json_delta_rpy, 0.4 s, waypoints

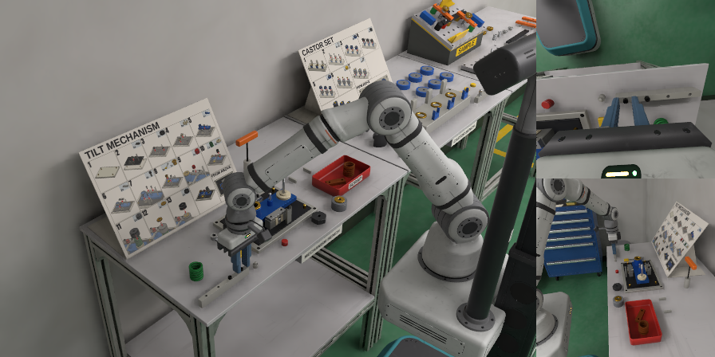R 431 421 43, 0 0 -100, 8 100 0, 21. Camera -320 1263 1081, 51 -64 -57, -78 -62 0

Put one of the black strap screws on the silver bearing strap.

{"arm": {"position": {"x": 0.2, "y": 0.4, "z": -3.7}, "rotation": {"roll": 0.2, "pitch": -0.1, "yaw": 0.1}}}
